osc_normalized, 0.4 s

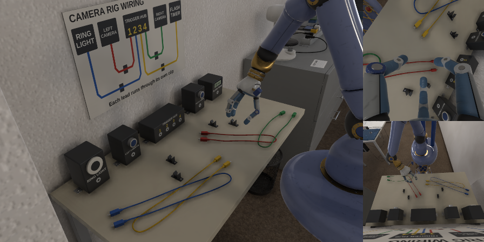R 464 -79 910, 19 48 -86, 97 6 25, 59, tips 0 -45 147, 29 17 147, -29 17 147. Base. Camera 72 730 1456, 53 -66 -54, -80 -60 -5

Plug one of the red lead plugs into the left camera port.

[0.316, 0.176, -0.304, 0.212, -0.161, -0.682, 0.52, 0.000, 0.085, 0.000, -0.024, -0.013, 0.001, 0.021, -0.017, 0.001, 0.000, 0.000, 0.000]
